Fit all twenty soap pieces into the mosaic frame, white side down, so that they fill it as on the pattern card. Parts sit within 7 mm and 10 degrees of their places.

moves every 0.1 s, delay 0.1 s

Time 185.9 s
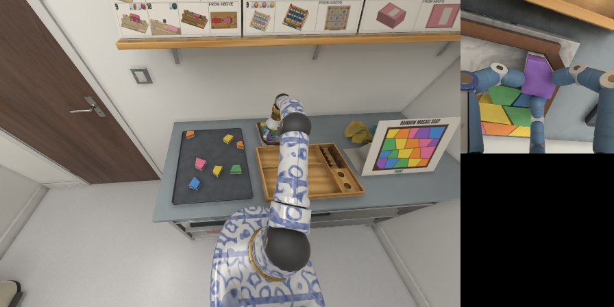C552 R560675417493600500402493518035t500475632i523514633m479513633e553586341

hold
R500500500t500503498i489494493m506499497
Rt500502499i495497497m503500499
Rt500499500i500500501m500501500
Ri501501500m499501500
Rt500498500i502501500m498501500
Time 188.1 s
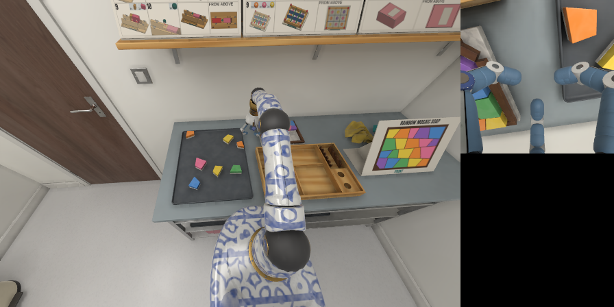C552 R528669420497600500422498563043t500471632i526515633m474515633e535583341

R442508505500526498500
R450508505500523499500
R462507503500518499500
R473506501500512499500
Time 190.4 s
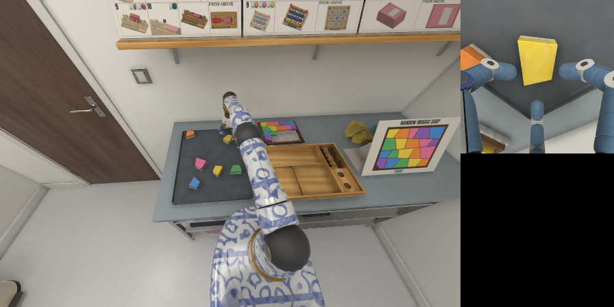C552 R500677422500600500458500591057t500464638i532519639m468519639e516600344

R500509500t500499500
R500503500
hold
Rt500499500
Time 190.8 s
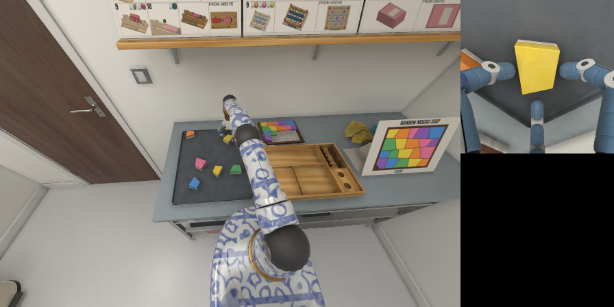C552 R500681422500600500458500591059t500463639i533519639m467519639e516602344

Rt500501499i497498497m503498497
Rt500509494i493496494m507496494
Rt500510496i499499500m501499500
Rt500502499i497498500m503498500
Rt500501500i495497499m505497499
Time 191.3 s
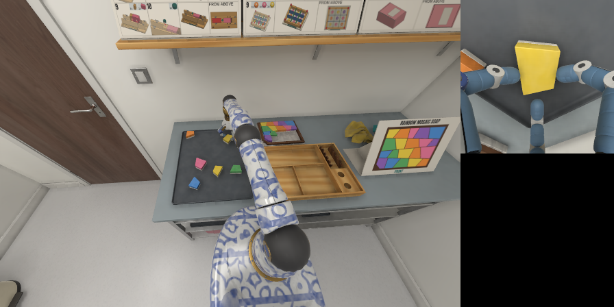C552 R500680422500600500458500591048t500470635i529517636m471517636e516602344

Rt500502499i490494495m509495496
Rt500504499i493496497
Rt500507496i493495494m506496494
Rt500510493i493493494m506497494
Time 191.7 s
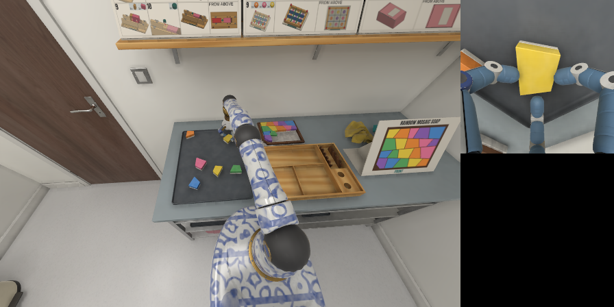C552 R500680422500600500458500591040t500469636i524516635m479512633e516602344

Ri493492494
Rt500509495i494490495m502499499
R500499500
R500494500i495489495
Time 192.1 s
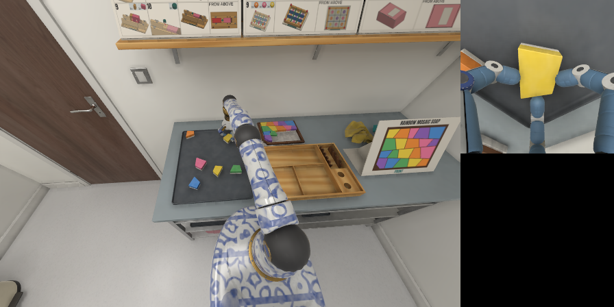C552 R500681422500600500458500591037t500470633i524518634m483510629e516602344

R500488500
R501480500
R501474500
R502475500500496500500
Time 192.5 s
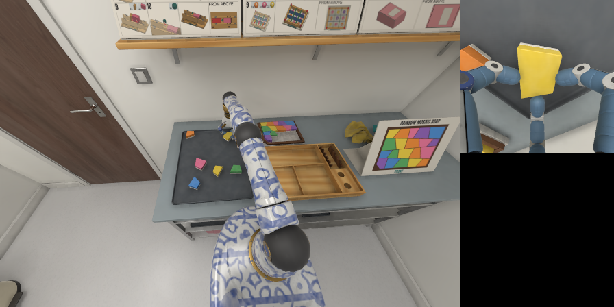C552 R500674422500600500458500591037t500470633i525518634m483510629e516599344

R504480500500491500500
R510489500500483500500t500508496i494488495
R515495500500475500500
R519496501500466500500
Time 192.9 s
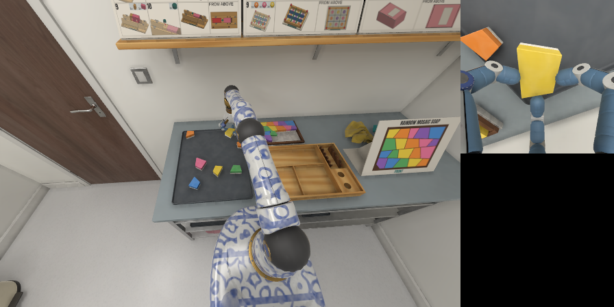C552 R503667423500600500441500581037t500470633i525517634m483510629e518594343

R523496501499460500500
R525496499499456500500
R526496499500454500500
R526497499500453500500
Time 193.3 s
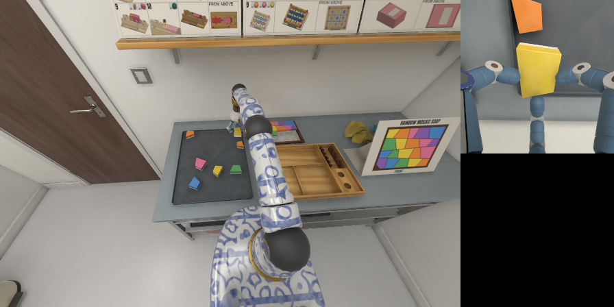C552 R512666423500600499406500533037t500470633i526517634m483510629e524591343

R526498500500453500500
R526500500500453500500
R526501500500454500500
R526503500500453500500
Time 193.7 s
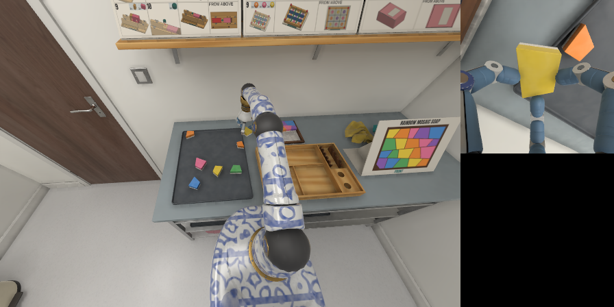C552 R523666423500600500407500464037t500470633i526517634m483510629e531588343

R526503501500454500500
R524502501501458500500
R520501500501464500500i494489496
R515500500500473500500
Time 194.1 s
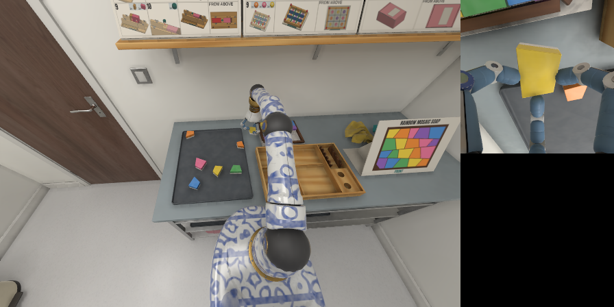C552 R534667423500600500447500415037t500470633i526517634m483510629e539588343

R510500500500482499500
R505500500500490499500
hold
hold
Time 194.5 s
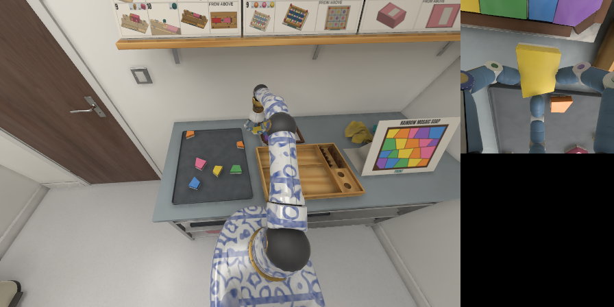C552 R538667423500600500469500405038t500470633i526516634m483510629e542588343

hold
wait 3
R499500500
hold
hold
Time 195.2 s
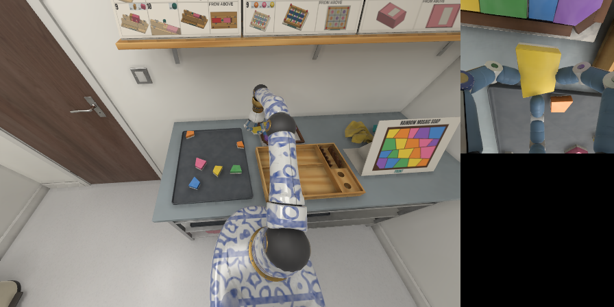C552 R537667423500600500469500405038t500470633i526516634m483510629e542589343

hold
B500496500
B500487500
B500475500
R502499500500500501500 B501464499
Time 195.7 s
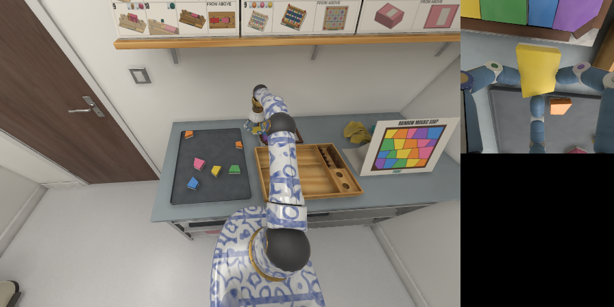C552 R537667423501600500469500405038t500470633i526516634m483510629e541589343

B501455499
B501450499
B501449500
B501451500
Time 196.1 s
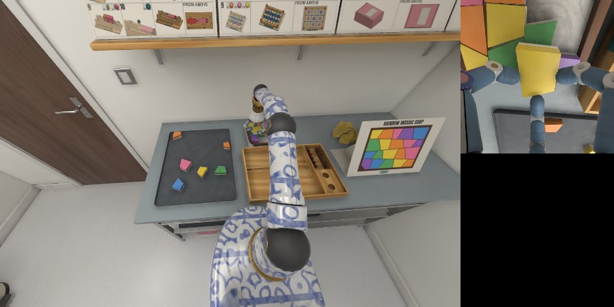C552 R537667423500600500469500405038t500470633i526516634m483510629e539589343

R500500500 B500458499
B500468499
B500481500
hold
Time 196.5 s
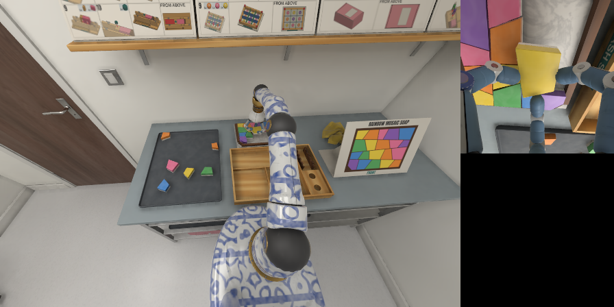C552 R537667423500600500469500405038t500470633i526516634m483510629e541589343

hold
hold
hold
hold
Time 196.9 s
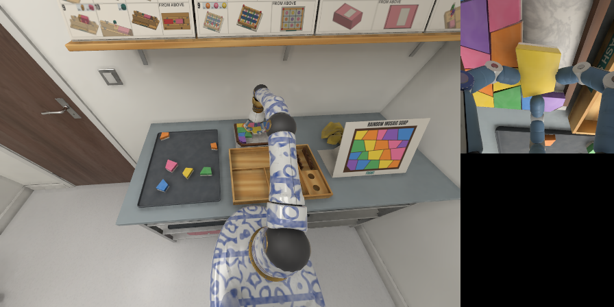C552 R537667423500600500469500405038t500470633i526516634m483510629e542589343

hold
hold
hold
R500500500500501500500
R500503500500503499500
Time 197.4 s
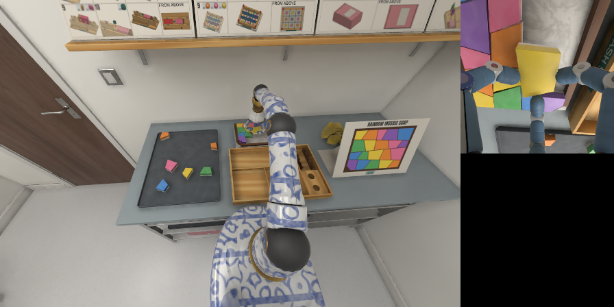C552 R537667423500600500469500405038t500470633i526516634m483510629e542589343

R500505500500505499500
R500505500501505499500
R500505500501505499500
R500505500500505499500
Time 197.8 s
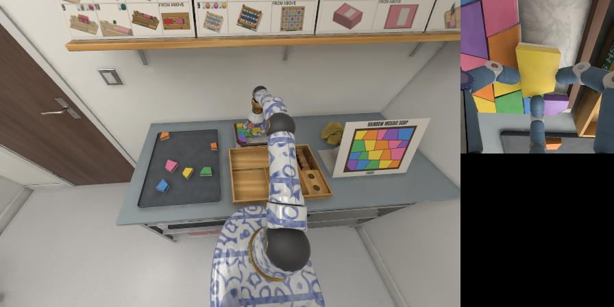C552 R537669423501600501462501407038t500470633i526516634m483510629e542589343

R500505500500504499500
R500505500
R500505500
R499505501
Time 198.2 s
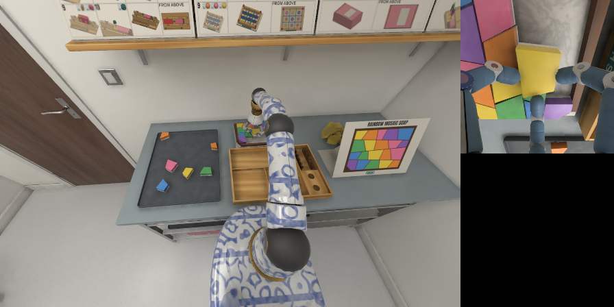C552 R537672423502600500458501409038t500470633i526516634m483510629e541590344

R498504501
R498504501
R498504501
R499504501
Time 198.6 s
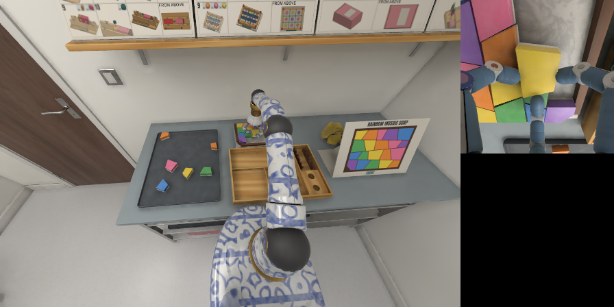C552 R537674424502600500458501409038t500470633i526516634m483510629e541592344

R499504500
hold
hold
hold
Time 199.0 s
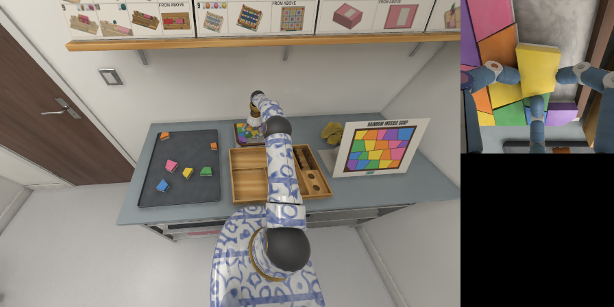C552 R536675424502600500458501409038t500470633i526516634m483510629e540593345

Rt500506497i495494497
Rt500502499i499498499
Rt500499501i500500501m499500500
R501499501i501501502m498501500
Rt500498502i501501502
R500500500t500499500i501500501m496503501
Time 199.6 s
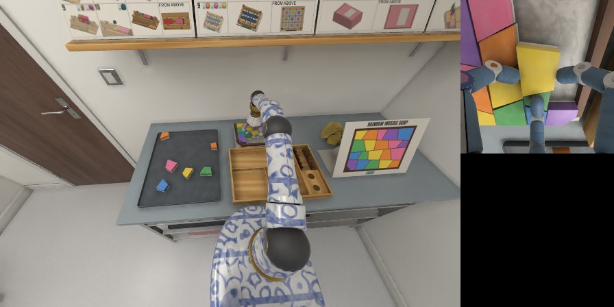C552 R536675424502600501458501409039t500469634i527517635m483510629e540593345

Ri501499499m491505504
R499498499i500499498m491505504
R499494499t500499499
R498488498t500499500
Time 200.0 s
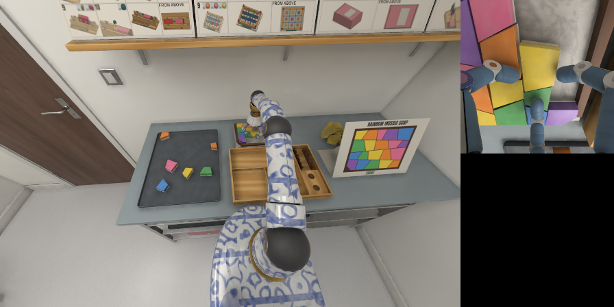C552 R536675424502600500458501409046t500468634i528517635m475514632e540593345

R495484496500501500500i501500499m498501501
R486487490500502500500
R475492482500503500500
R463496474500505500500
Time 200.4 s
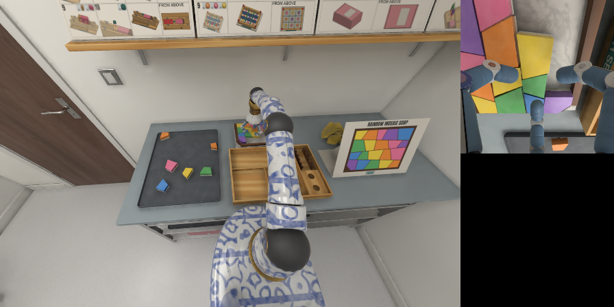C552 R533670422502600501457502410049t500467634i528516634m472516633e539587343

R455497468500506501500
R450498464500506501500
R448499463499507500500
R446500462499507500500
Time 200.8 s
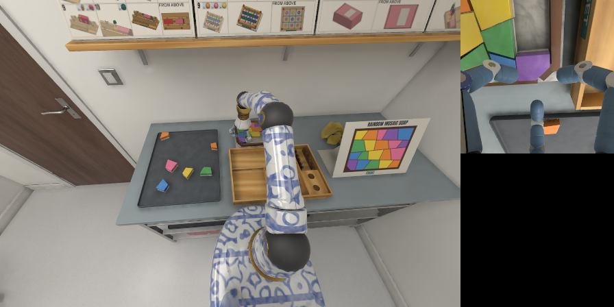C552 R515669409502600502450502414049t500467634i529517634m472516634e532572336

R444500461499507501500
R444499461499507501500
R445499462499506501500
R444499462500506500500
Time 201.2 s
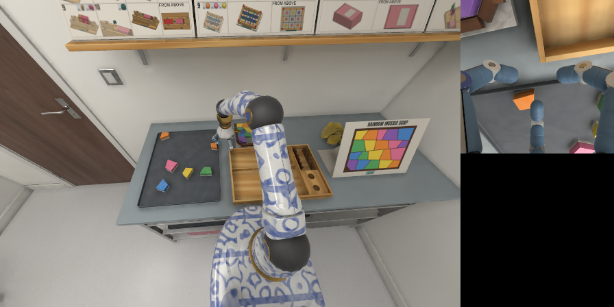C552 R491669392501600501441502420049t500467634i529517634m472516634e521564329

R445500462500507500500
R445500461499507501500
R445501461499506501500e469498482
R445500461500506500500
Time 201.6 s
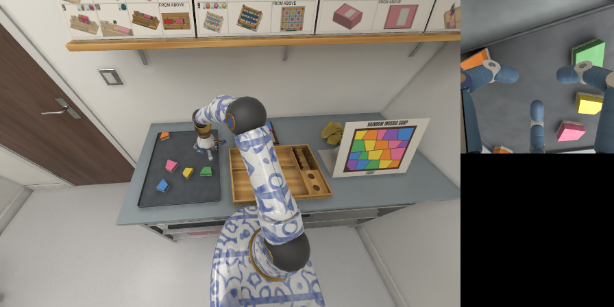C552 R468669375501600501433501426049t500467634i529517634m472516634e509561322

R446499462500507500500
R446500463499507501500
R446501464499506501500
R445502463500506501500
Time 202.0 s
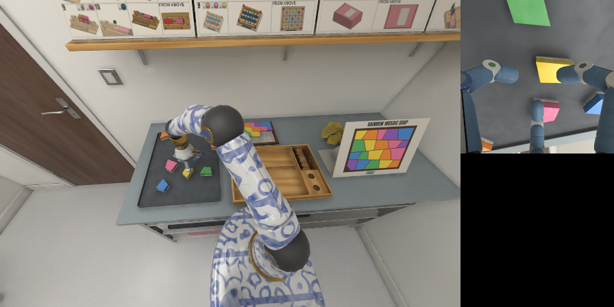C552 R444669359501600500426501433049t500467634i529517634m472516634e495562314

R447504463500507501500
R453508465500506501500
R461510469500505501500
R472508477500503501500
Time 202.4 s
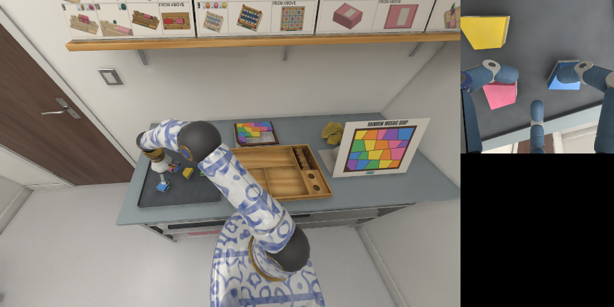C552 R422671343501600500420501441049t500467634i529517634m472516634e483567307

R481505486500502501500
R491503494
hold
hold
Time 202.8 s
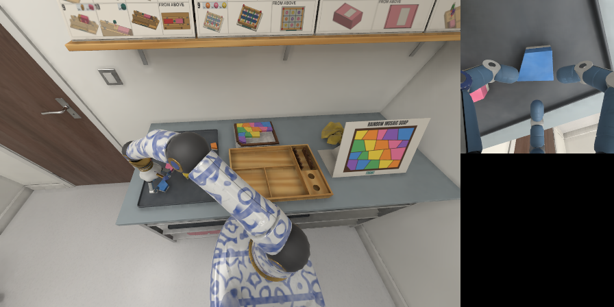C552 R413673336500600500417500443049t500467634i529517634m472516634e477572304

hold
hold
R500501501i500500501
R501507501t500496505i504502506m496503506
R501514501500501500500t500495505
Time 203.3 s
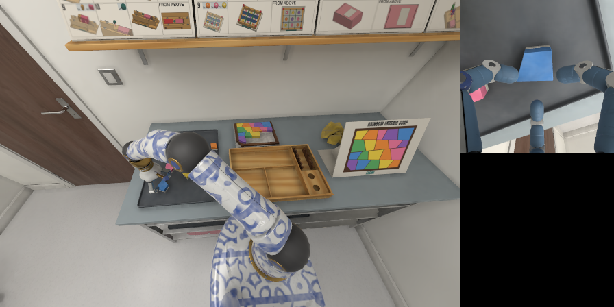C552 R413673336500600500418500443049t500467634i529517634m472516634e477572304

R501516500
R501514500
R501508500
R500503500
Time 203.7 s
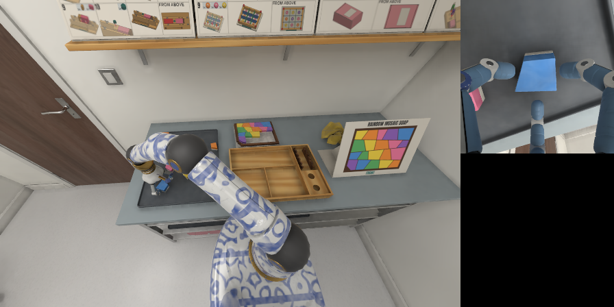C552 R413680336500600500417500444059t500463639i533519639m468519639e476575305

hold
hold
Rt500502499i498499497m502499497
Rt500509493i493496493m507496493
Rt500512494i490494494m510494494
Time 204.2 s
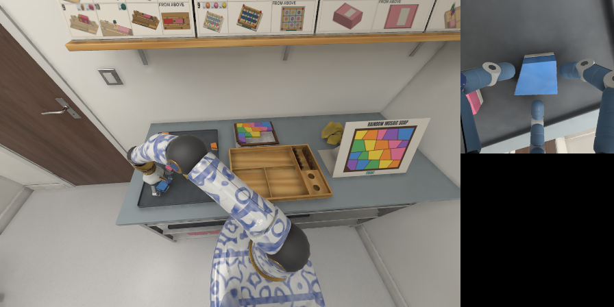C552 R413681336500600500417500444058t500463639i532518639m468519639e475575305

Ri490495496m509494496
Rt500500502i502501501m508495499
Rt500492504m510494499
Rt500495502i501499499m502499498
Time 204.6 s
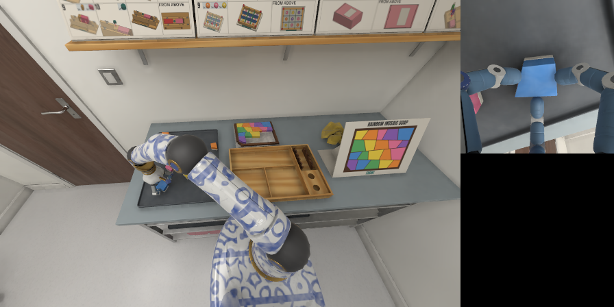C552 R413680336500600500417500444040t500471635i526517635m478512633e475575305

Rt500501500i494496497m504498496
Rt500510494i488492492m508496494
Rt500510494i489493493m508495495
Rt500509493i490493494m509495496
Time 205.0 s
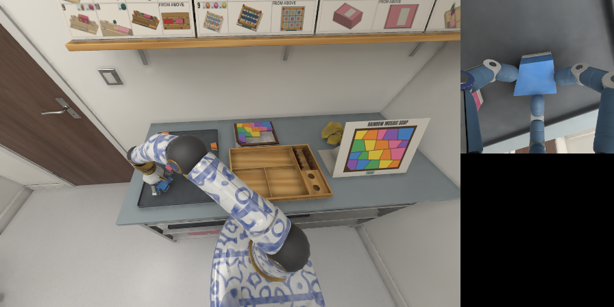C552 R413681336500600500417500444038t500467636i525515633m483510630e475575305

hold
hold
R500495500t500508496m509495495
R500488500
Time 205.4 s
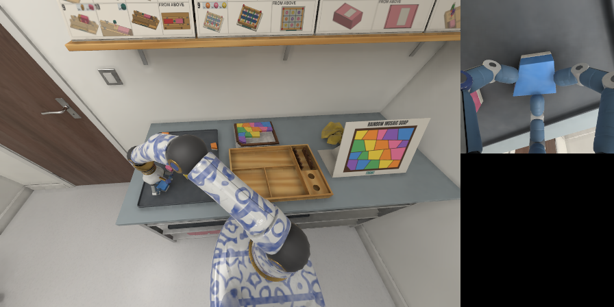C552 R413680336500600500417500444037t500468634i525515632m483509631e475575305

R500479500
R501474501
R505473504500501500500
R511475507500503499500
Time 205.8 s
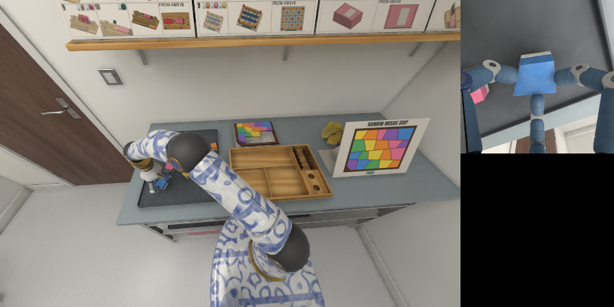C552 R413673337500600500417500444037t500468634i525515633m484509631e478571304

R522481514500506499500
R533487521500509500500t500508497m510495494
R543491529500512500500e522482506
R550492534500514500500e524483507
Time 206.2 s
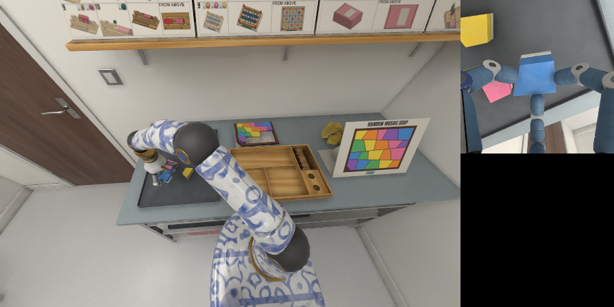C552 R422664342500600501413500451037t500468634i525515633m484509631e484564305

R553494537500515500500e525486510
R556495538499515499500e525490512
R557498537499515499500m510495493
R557500536500515499500
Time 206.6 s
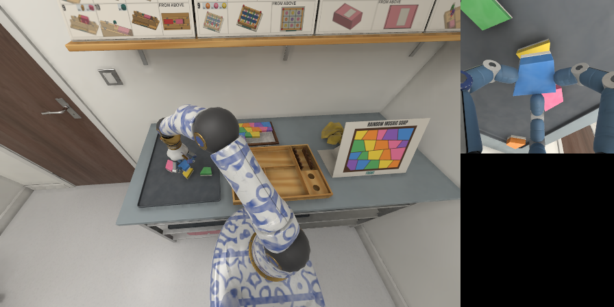C552 R444662358500600500404500471037t500468634i525515633m484509631e495558309

R556501535500515500500
R555500536500515500500
R554500536500516499500
R553501535500516499500
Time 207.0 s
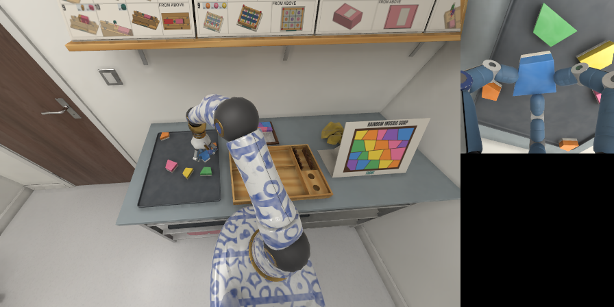C552 R469662374500600500400499494037t500468634i525515633m484509631e505556315

R555500535501515499500t500507497m510494492
R556498536501515500500
R556498537500515500500
R555500538500515500500
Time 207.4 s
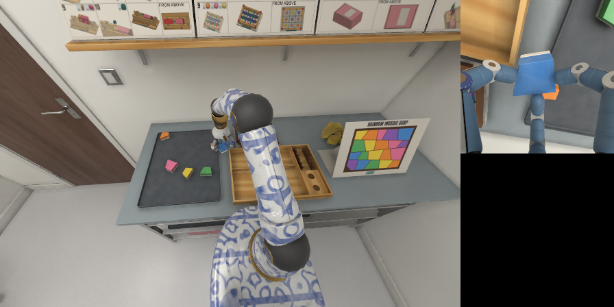C552 R492662389500600500401500517037t500467634i525515633m484509630e514559322

R554503537501515500500
R553505535501515500500
R550508532500514499500
R543510528500512499500
